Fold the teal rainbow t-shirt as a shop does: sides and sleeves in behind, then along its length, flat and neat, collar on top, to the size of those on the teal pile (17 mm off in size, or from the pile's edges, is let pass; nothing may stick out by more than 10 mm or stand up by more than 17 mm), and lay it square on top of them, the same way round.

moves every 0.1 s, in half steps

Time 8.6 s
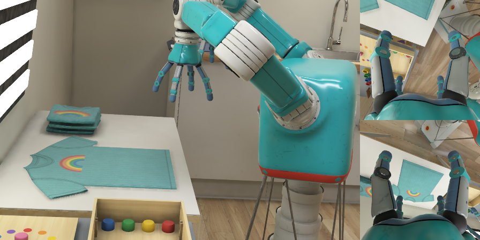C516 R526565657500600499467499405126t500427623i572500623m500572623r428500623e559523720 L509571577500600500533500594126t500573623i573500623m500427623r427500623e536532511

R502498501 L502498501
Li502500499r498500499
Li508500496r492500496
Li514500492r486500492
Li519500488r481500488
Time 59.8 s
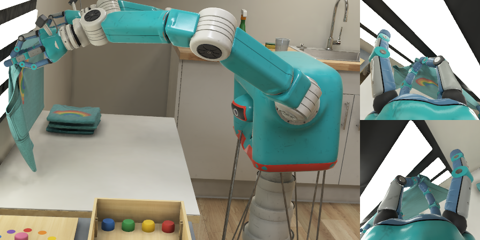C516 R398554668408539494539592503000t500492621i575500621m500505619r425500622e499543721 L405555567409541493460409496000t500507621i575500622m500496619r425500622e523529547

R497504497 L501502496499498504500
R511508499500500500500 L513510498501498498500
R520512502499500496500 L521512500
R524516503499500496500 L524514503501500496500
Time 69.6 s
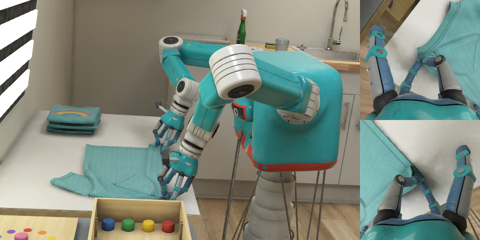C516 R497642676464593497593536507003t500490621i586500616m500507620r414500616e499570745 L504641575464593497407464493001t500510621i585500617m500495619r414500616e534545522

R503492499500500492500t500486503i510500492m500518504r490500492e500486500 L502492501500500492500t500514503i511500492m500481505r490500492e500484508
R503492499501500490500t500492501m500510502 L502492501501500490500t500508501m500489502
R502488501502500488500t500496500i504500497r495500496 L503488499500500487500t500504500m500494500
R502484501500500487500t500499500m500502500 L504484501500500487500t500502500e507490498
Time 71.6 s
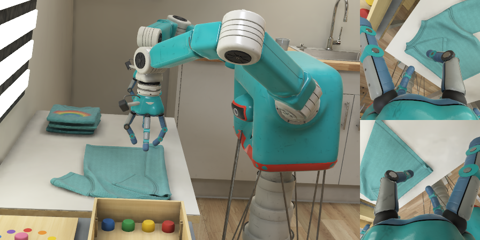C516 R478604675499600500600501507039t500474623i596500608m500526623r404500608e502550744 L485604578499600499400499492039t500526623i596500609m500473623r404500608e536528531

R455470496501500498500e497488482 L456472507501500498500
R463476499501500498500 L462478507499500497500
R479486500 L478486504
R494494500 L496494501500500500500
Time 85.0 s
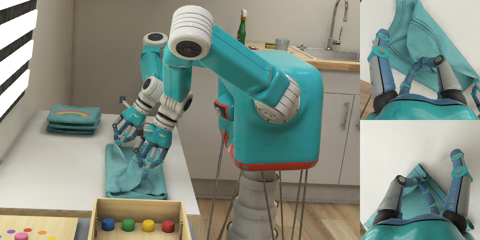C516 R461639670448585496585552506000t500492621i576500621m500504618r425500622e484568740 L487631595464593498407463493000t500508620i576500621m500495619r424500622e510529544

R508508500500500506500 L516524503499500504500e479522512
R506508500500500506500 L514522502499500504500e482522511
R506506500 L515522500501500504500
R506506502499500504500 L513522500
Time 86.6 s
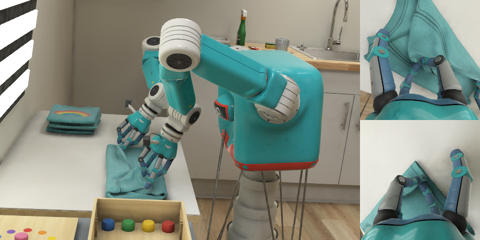C516 R464642670443582496582557506000t500492621i576500621m500504618r425500622e484572739 L489637595458591497410458493000t500508620i576500621m500495619r424500622e505537546

R508496500 L494494498501500504500e501494503
R508496500 L494496498e500498506
R508498500 L494500500499502504500e496504499
R508500500 L494502500e496510501
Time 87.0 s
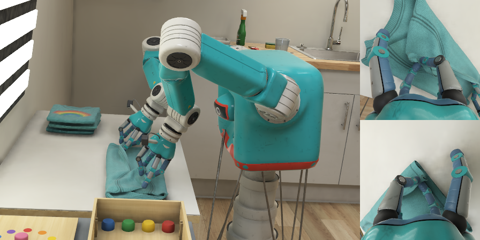C516 R466642671443582496582557506000t500492621i576500621m500504618r425500622e484572739 L487637595455589497411455494000t500508620i576500621m500495619r424500622e505537547

R506502500 L496506501499500502500e494512500
R506500502 L498508499499500502500e493512502
R506500502 L498508499501500504500e492512504
R506500502 L498508499
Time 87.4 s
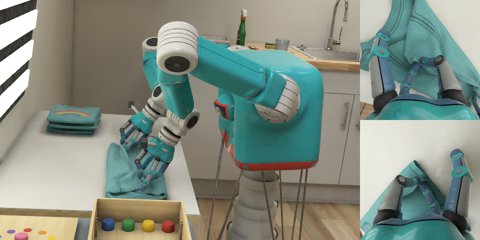C516 R467642671443582496582557506000t500492621i576500621m500504618r425500622e484572739 L486639595454589497412453494000t500508620i576500621m500495619r424500622e503539547

R504500499
hold
hold
hold
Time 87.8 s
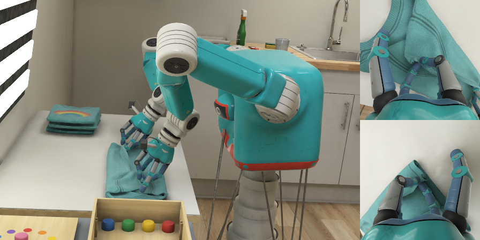C516 R467643671443582496582557506000t500492621i576500621m500504618r425500622e484573739 L486639595453588497412453494000t500508620i576500621m500495619r424500622e503540547

L504498501501500498500
L508498500499500496500
L512498502500500494500
L514498502500500494500
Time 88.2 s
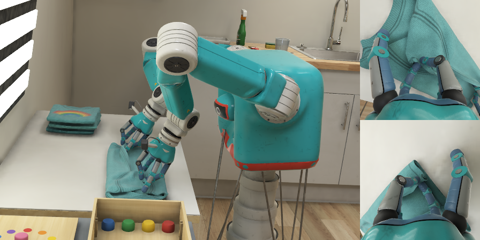C516 R467643671443582496582557506000t500492621i576500621m500504618r425500622e484573739 L488640595456590497410456494000t500508620i576500621m500495619r424500622e503539547

L513498500500500494500
R502496501t500523482m500473475 L510498501500500494500m500529474
R504494501499500496500t500517488i505500498m500479484r495500498 L510496501500500492500t500484488i505500498m500522483r495500497
R508492500500500492500t500503497i514500492m500497498r486500492 L510492501500500492500t500498498i514500492m500504497r487500493
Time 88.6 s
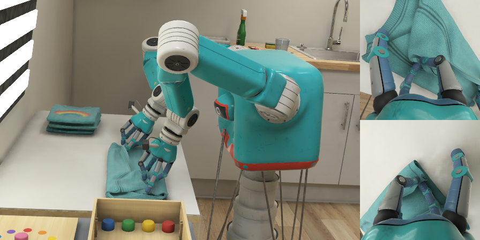C516 R467642671445583496583555506000t500492621i578500620m500504619r422500621e484572739 L490640596462592497408462494000t500508620i579500620m500494619r422500621e503538547

R515492500502500488500t500491502i516500491m500513504r484500491 L513492500502500488500t500509503m500489504r485500491
R518492502501500484500i515500490m500514505r486500491 L517494499501500484500t500510503i511500493m500487504r489500493
R520492502502500482500t500488503i509500493m500517505r490500493 L521494500502500482500t500513503i510500492m500483505r490500492e509482505
R520492502502500482500t500494501m500509502 L522492503502500482500t500506501m500491502
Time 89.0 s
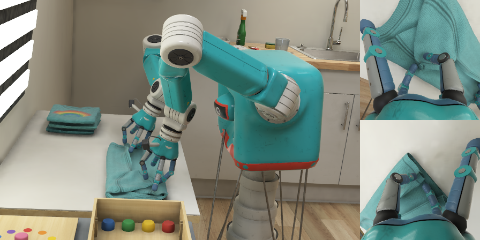C516 R471641671455589497589545507024t500481623i595500610m500518623r406500610e484570740 L494639596473596498404473493025t500520623i594500611m500481623r407500611e505535547

R523488501500500479500i502500498m500504500 L522488503502500482500m500497501
R523482501501500477500 L523482501502500482500i503500497
R518472502503500478500i503500497e503472505 L518472502502500482500t500499500m500501500
R514464502503500478500e504466501 L513466500501500484500
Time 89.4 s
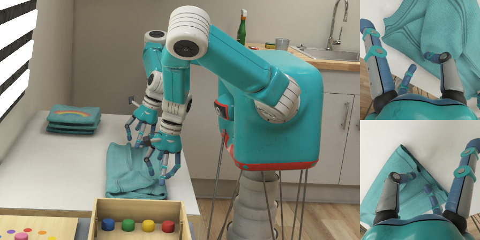C516 R476637671471596498595530507027t500480623i594500610m500520623r404500609e485566741 L498634596486599499401486493027t500520623i594500611m500480624r404500609e509530546

R508464502502500482500 L508468500502500488500
R501466503500500487500t500499500 L504472501500500492500t500501500m500499500
R496462505500500487500 L499470502500500492500
R492456506501500484500m500501500 L499466504500500492500
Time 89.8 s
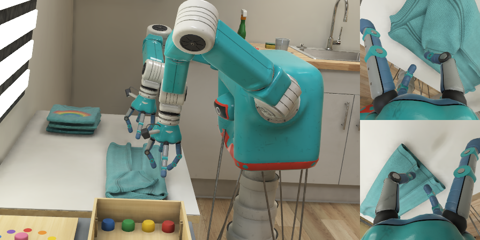C516 R476631672480598498598520507028t500479623i594500610m500520623r404500608e486560743 L499629596493600500401493493028t500521623i594500611m500479624r404500609e512526544

R489452507502500482500 L499460504500500492500
R485450508501500484500 L498458506500500492500e518482495
R478450510502500486500 L495454509500500494500
R471450512502500488500 L494454513499500496500
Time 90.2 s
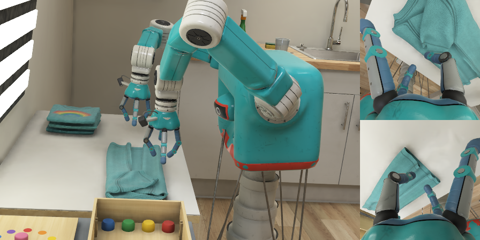C516 R472619674494600500600506508029t500479623i594500610m500521623r404500608e488556745 L498619598499600500400499493028t500521623i594500611m500479624r404500609e516522543

R467452513500500492500 L492456518
R464458514500500492500 L491460522
R465464512500502494500 L491466522
R469472511501500496500 L492472520
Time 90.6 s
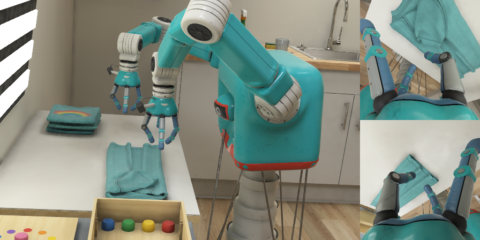C516 R464611677499600500600501507029t500479623i594500610m500521623r404500608e488553745 L496611603500600500400500493028t500521623i594500611m500479624r404500609e518520544

R483484507501500498500 L494482513
L499492504
hold
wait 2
B500500499
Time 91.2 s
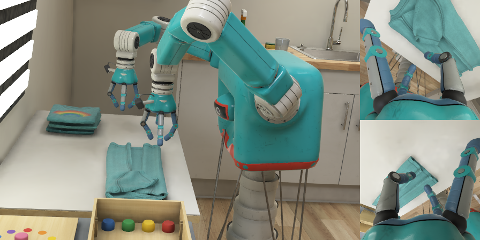C516 R462610678500600500600500507029t500479623i594500610m500521623r404500608e488553745 L495610604500600500400500493028t500521623i594500611m500479624r404500609e517519545

B500500490
B500500474
B500499462
R501496503 B500498463
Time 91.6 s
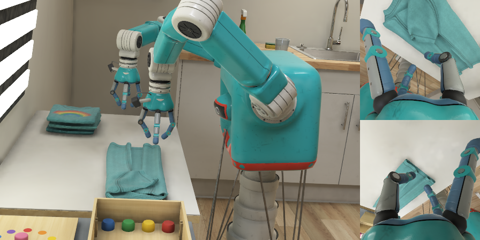C516 R465610684500600500600500501029t500479623i594500610m500521623r404500608e495553750 L493610608500600500400500499028t500521623i594500611m500479624r404500609e511519549

B500497477
L500498500
R503496497
L504496499
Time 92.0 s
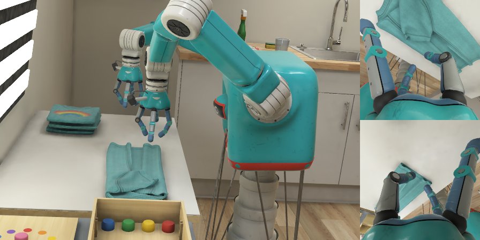C516 R466610688500600500600500497029t500479623i594500610m500521623r404500608e499552753 L491610611500600500400500503028t500521623i594500611m500479624r404500609e507519551

hold
hold
hold
L500498500 B500500500
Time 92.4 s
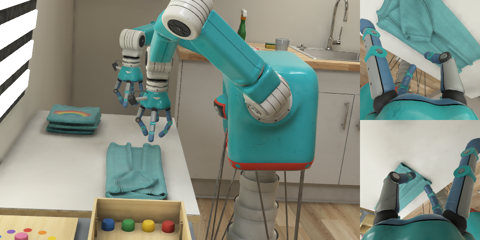C516 R466610688500600500600500497029t500479623i594500610m500521623r404500608e499552753 L491610611500600500400500503028t500521623i594500611m500479624r404500609e507519551

R508498500500508500500 L490498505500502500500
R515498500500514500500t500499500 L478498510500504500500
R516498501500518500500 L473498513500504500500
R518498502500520500500 L471498514500504500500t500501500m500499500
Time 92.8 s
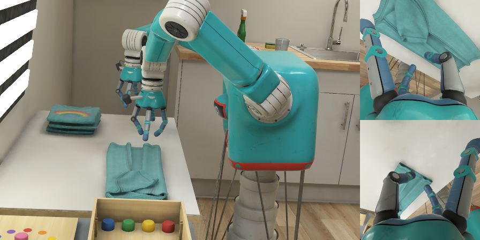C516 R468610688500600500599500488029t500478623i594500610m500521623r404500608e500552753 L487610613500600500400500505028t500521623i594500611m500479624r404500609e505521553

R521498500500522500500 L468498515500506500500
R521500500500524500500m500501500 L465498518500506500500
R521502500500526500500 L464500520500506500500
R523502499500526500500 L462500522499508502500t500501500m500499500
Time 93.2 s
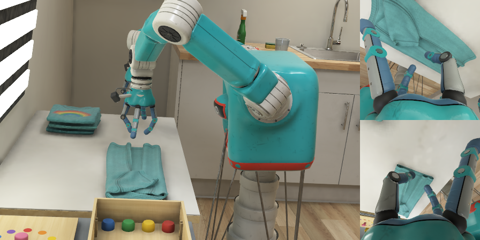C516 R473611688500600500595500470030t500478623i594500610m500522623r404500608e501552755 L479610617500600500400500510030t500522623i594500611m500478624r404500609e501524556

R524502497500528500500 L463500524499508502500
R524502497500530500500t500499500m500501500 L463500526500508500500
R524504497500532500500 L461502530500508500500
R524504497500532500500t500499500 L461502530500508500500t500501500m500499500
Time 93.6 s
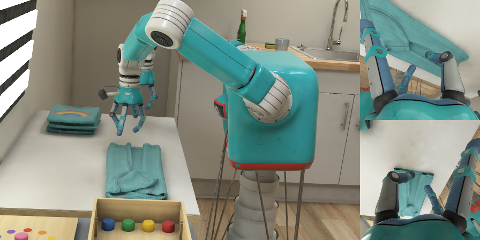C516 R478612688500600500586500449032t500477623i594500610m500523623r404500608e501551756 L470611623500600500401500516032t500523623i594500611m500477624r404500609e497527563

R524504497500534500500e504490501 L463502530502508501500
R525506495500534500500t500499500m500501500 L465502531502508501500
R525506493500536500500 L466502534499510502500
R523508495500536500500 L468504534499510502500
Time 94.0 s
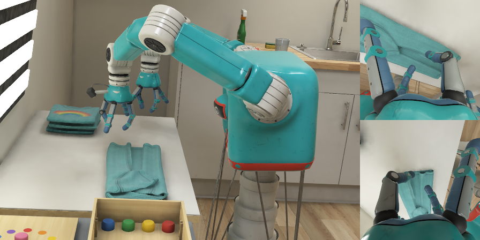C516 R483613687500600500569500428033t500477623i594500610m500523623r404500608e502550756 L462612630500600500403500523033t500524624i594500611m500477624r404500609e493532570

R523508493500536500500 L470506537500510500500
R524508491500536500500 L470508541500510500500
R524508491499536502500 L472510548499512502500
R524508489499536502500 L475510553499512502500
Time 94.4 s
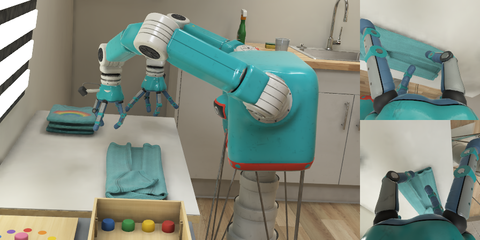C516 R488616685500600500547500412034t500476623i594500610m500524623r404500608e501550755 L455614639500600500405501531033t500524624i594500611m500477624r404500609e490538580

R523510486500536500500 L477512554502510501500
R521512486500536500500 L479514554502510501500
R522514484500536500500 L483518553499512502500
R522514484500534500500e491496482 L488518553499510502500
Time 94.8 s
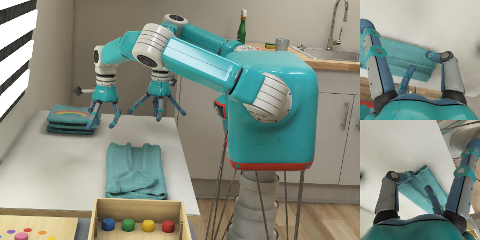C516 R492619682500600500521500402034t500476623i594500610m500524623r404500608e499551752 L450618651500600500408500539033t500524624i594500611m500477624r404500609e488546592

R517516484500532500500 L491518548500510500500
R514516483500532500500 L494518544500510500500
R511518487500532500500 L500520542499510502500
R509518486499530502500 L503520537501510503500
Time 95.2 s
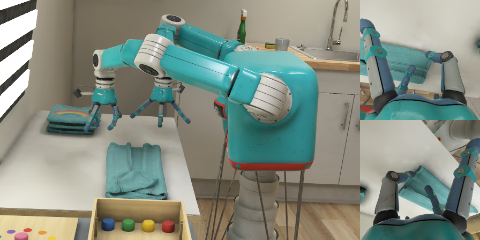C516 R495623678500600500497500400034t500476623i594500610m500524623r404500608e497551748 L449623661500600499411501546033t500524624i594500611m500477624r404500609e490554603

R506518487499528502500 L508520528502508501500
R502520488500526500500 L514522523500506500500
R497522491500520500500 L517524520500506500500
R492526491500510500500 L518526516500506500500
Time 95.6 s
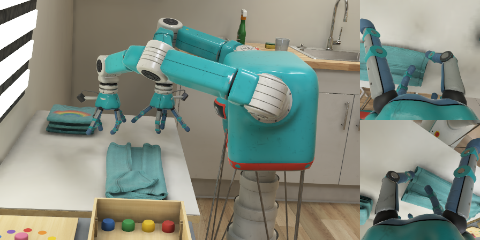C516 R495628676500600500478500403034t500476623i594500610m500524623r404500608e495554745 L451628667500600500414500551033t500524624i594500611m500477624r404500609e491558608

R488528492500506500500 L519528512
R485530493500504500500 L521528513499504502500e500518500
R485528493500504500500 L520524510
R485526493499504502500 L519520506500504500500
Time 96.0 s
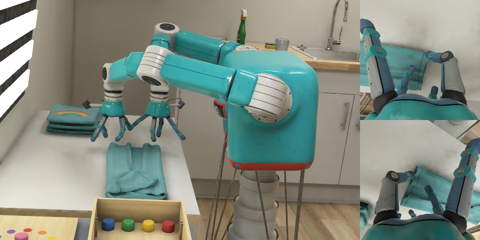C516 R492635674500600501474501404034t500476623i594500610m500524623r404500608e493559742 L455635670500600500415500553033t500524624i594500611m500477624r404500609e491562609

R493514496 L511510504
R498502499
hold
hold
R502500501 L502500501
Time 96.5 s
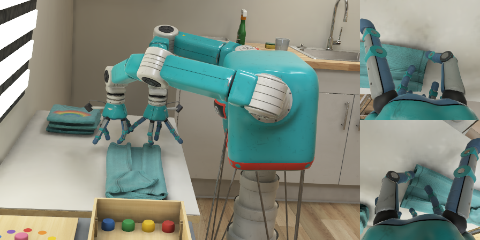C516 R491637674500600500473500404034t500476623i594500610m500524623r404500608e493560742 L457637670500600500416500554033t500524624i594500611m500477624r404500609e491562609

R502504501 L502504501
R502508501 L504508501
R502510501 L503508503
R501512503 L503510503e499520497
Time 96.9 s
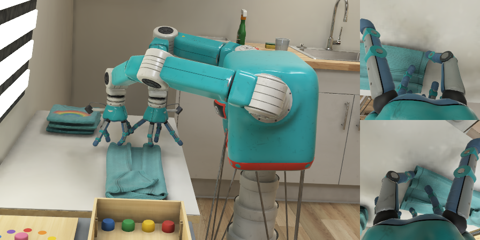C516 R491639674500600500473500404034t500476623i594500610m500524623r404500608e492562742 L457639670500600500416500554033t500524624i594500611m500477624r404500609e491564610

R501512503 L501510503
R501512503 L501512503
R501512503 L503510503
R501510503 L503510503
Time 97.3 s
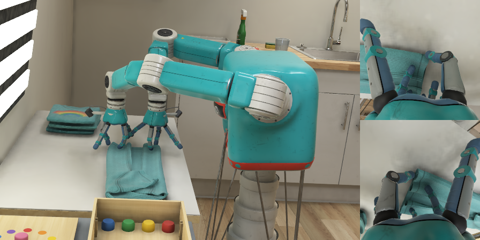C516 R491643674500600500473500404034t500476623i594500610m500524623r404500608e492564742 L457642671500600500416500554033t500524624i594500611m500477624r404500609e491567610

R500508500 L501510503
R502508501 L503508503
R501508503 L504508501m500499500e499514497
R501506503m500501501
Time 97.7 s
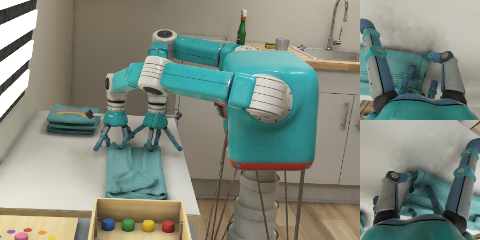C516 R491644674499600500473500404033t500476623i594500610m500523622r404500608e492565742 L457643671500600499416500554032t500524624i594500611m500478623r404500609e491569611

Lm500497501
Rm500502502
Lm500496502
Rm500503502
Rm500503503
Rt500502500i502500498m500500502 Lt500498499i503500498m500499502
